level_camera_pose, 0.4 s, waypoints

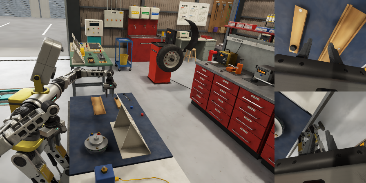R -358 654 758, 0 100 0, -39 0 -92, 29. L -201 771 1595, 0 100 -1, -90 -1 -44, 45. Base. Camera 886, 3 41 91, 100 -6 0
R410664440500600500461500408029 L450693649500600499410499456045 B500500500

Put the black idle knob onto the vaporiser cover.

R411664440 L461698679500600500421500439045
